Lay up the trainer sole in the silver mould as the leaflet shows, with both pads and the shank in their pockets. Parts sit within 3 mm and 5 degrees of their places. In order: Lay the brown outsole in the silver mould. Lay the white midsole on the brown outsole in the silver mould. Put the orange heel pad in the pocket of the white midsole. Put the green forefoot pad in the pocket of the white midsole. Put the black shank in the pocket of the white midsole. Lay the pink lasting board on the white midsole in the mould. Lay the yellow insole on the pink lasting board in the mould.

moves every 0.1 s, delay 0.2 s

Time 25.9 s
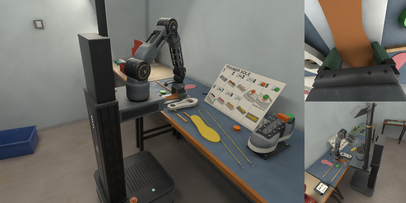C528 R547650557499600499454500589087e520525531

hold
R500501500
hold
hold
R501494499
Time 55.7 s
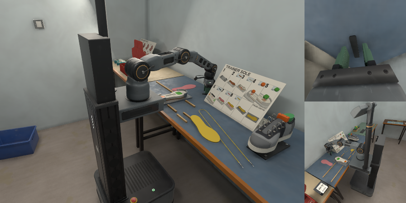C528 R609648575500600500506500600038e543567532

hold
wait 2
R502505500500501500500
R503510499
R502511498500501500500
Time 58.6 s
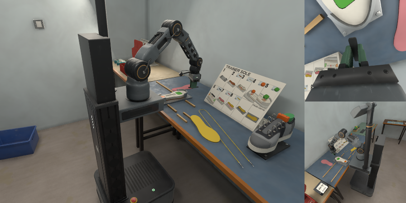C528 R573634563501600500482500598017e524525525

R436502480500487501500
R447505483500489501500
R459507487500491501500
R475512492500495501500
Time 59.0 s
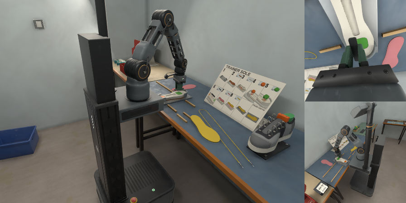C528 R545634553501600500462500592017e511513521

R488516496500498500500
R496515499
R500511500
R501506500
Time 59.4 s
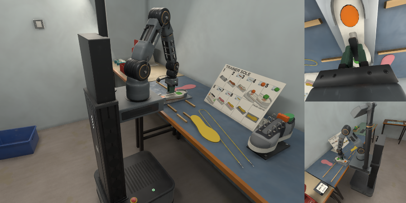C528 R533639549500600500454500589017e508512523

hold
hold
hold
hold
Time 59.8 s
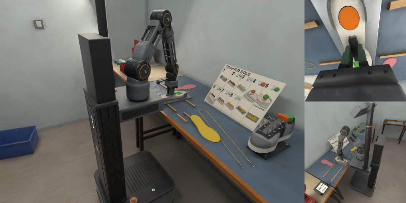C528 R533642549500600500454500589017e510514524

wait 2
R499501499498499503500
R499503498497499505500
R499504499
R499504500
R499502501
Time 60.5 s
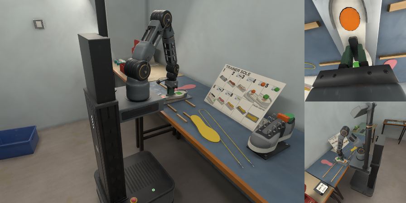C528 R533642549497600498453500588017e511515525

R499501502
R501500502
R503500500
R502501500501500498500
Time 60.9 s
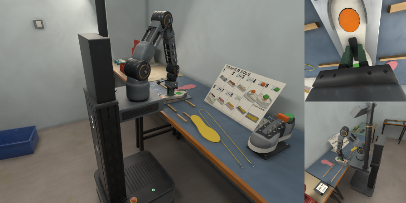C528 R532644549496600498453500588017e511516526

R500502500502499496500
R499501500502499497500
R500500500501500499500
hold
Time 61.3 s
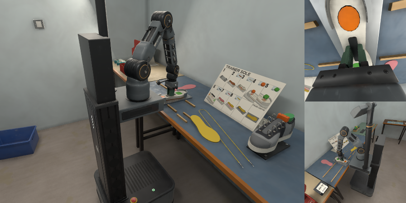C528 R533644550499600499453500588017e511516526

hold
hold
R500500500500500500514
R500500500500500500508
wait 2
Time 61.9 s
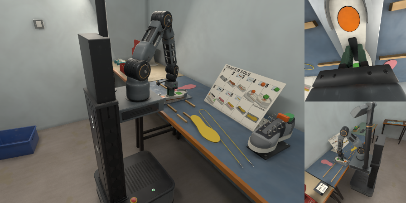C528 R533644550500600500453500588017e511516526

hold
hold
R500497500
R500490499
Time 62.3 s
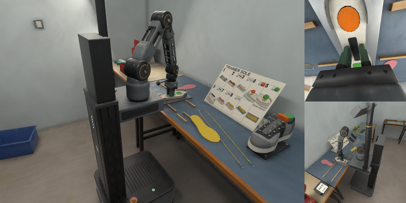C528 R533644550500600500453500588025e511516526

R502483503500500500540
R505480511500501500540
R512482525500501500540
R521488541500502500540
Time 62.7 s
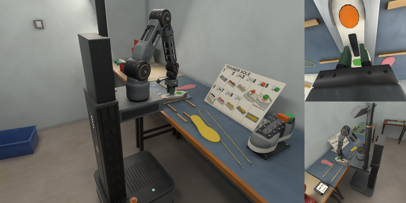C528 R533639551500600500453500588026e509513524

R527494553500502500536
R531496559500502500500
R531497561500502500500
R531500560500503500500
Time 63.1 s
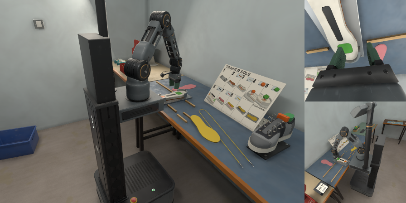C528 R543634569500600500456500590062e509516528

R529507557501503500500
R527515553501502499500
R521524540
R513530523501501500500
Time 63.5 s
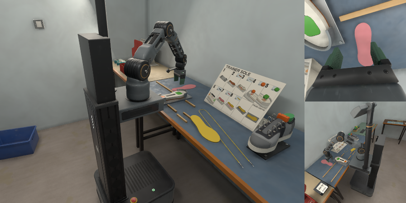C528 R555636594500600500459500591076e515530540

R506529510501501500500
R502522502
R500513500
hold
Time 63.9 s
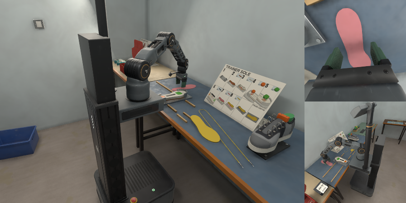C528 R560647603500600500460500592076e520546548

hold
hold
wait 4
R501505498
R502509497500501500500
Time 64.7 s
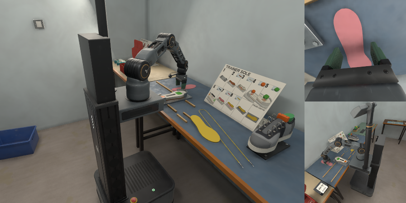C528 R560649603500600500460500592076e520548548

R502510498
R501507499500501500460
R500504499500500500460
R500502499500500500460
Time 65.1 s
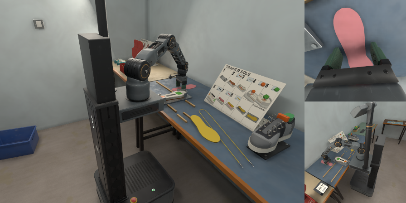C528 R560652602500600500461500592076e521549549

R500501500500500500460
R500501500500500500460
R500501500500500500490
R500501500500500500490
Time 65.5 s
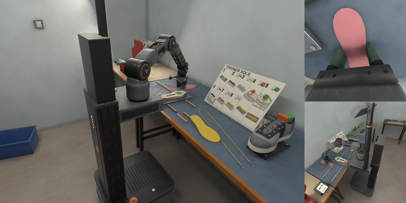C528 R561653602500600500461500592056e521550549

R500501500500500500490
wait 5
R500493500
R500484499
R498469497
R493461491
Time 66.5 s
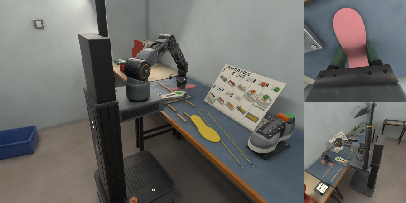C528 R561651602500600500461500592055e521549549

R484462476
R475471459499500501500
R468483446499499502500
R464493439
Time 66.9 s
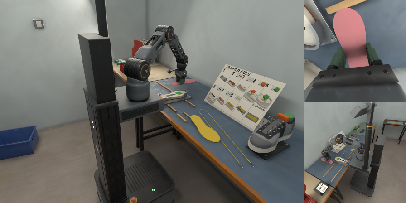C528 R556637595500600500461500592055e517536543

R462498438499500502500
R462498439498500502500
R463498441498499502500
R466498445499499502500
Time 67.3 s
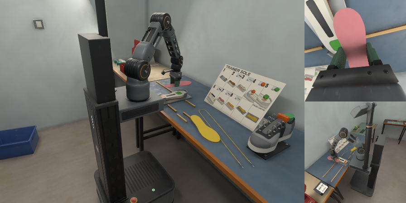C528 R541633570498600500461500592055e510518531

R472500454499500502500
R479503465
R487509480
R494512491
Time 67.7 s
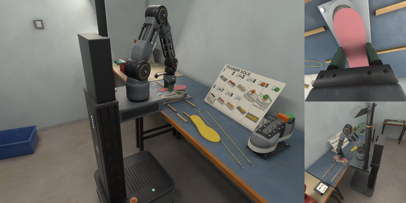C528 R528633548496600498460500592055e504509519

R498512498
R500508500
R500504500
hold
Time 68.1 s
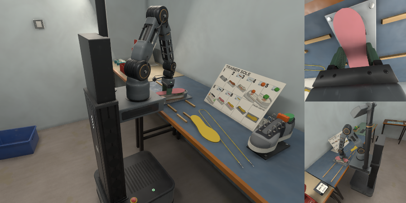C528 R525637545495600498460500592055e505510520

hold
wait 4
R500502501500499500500
R501505502
R504508503
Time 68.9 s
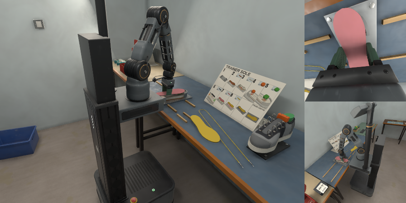C528 R525638545495600498460500592055e505510521

R507509504
R509506505
R508503505
R505503503501500499500
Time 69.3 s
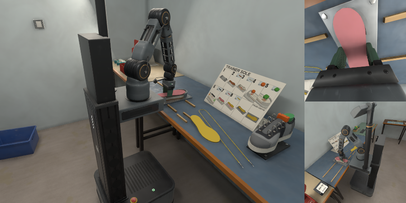C528 R527641546495600498459500591055e508513523

R502504501501500498500
R501506501502499497500
R501506501502499497500
R501504501
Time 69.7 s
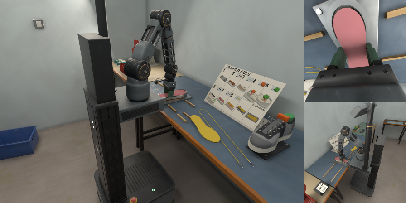C528 R529643547497600499460500592055e509514524

hold
R501501501
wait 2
R500500500500500500500
hold
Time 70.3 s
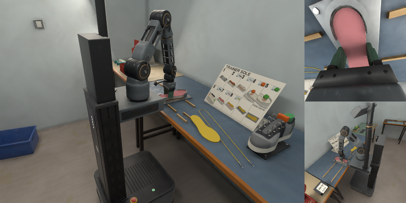C528 R529644547500600500460500592055e510515525

hold
hold
R500500500500500500515
R500500500500500500512
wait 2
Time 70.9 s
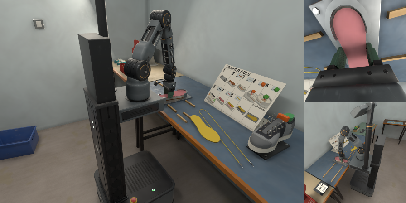C528 R529644547500600500460500592055e510515525

hold
hold
R500498500
R501492500
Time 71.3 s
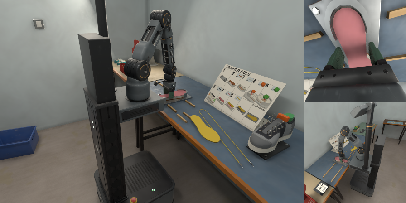C528 R529644547500600500460500592067e510515525

R502486498500501500500
R503481493500503500500
R507482485500508500508
R513488474500516501500
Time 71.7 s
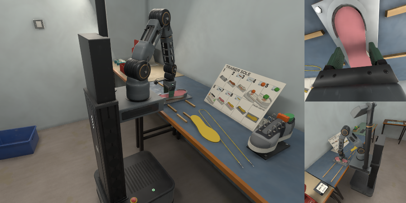C528 R529641547500600500460500592067e508513523

R518495463500524501500
R523498452500530501500
R526499443500534501500
R527500438500536501500
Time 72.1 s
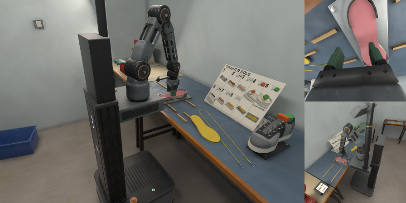C528 R534636536499600500481499598067e508509514

R528500438499537501500
R528500440499536501500
R529500441499536500500
R528499441500537500500
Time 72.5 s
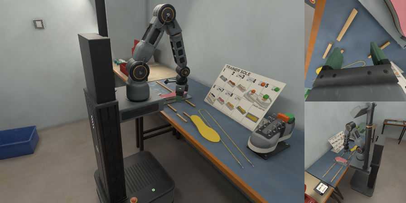C528 R546635512497600502532499595075e514508501

R527499442500536501500
R525500445500534501500
R524503449500531500500
R521507455500527500500
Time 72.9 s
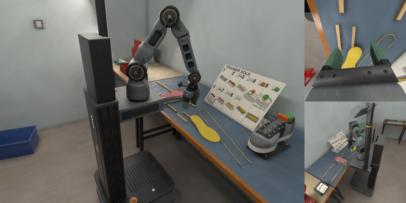C528 R558635487498600504576499565075e519510487

R517513464499521500500
R511520477499514500500
R507523487500508500500
R504519495
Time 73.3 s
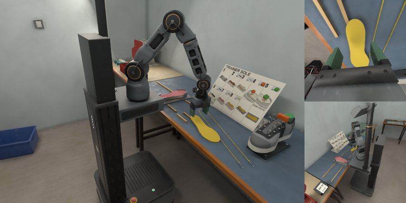C528 R566638468499600506595500530075e525515477

R501512499
R500505501
hold
hold
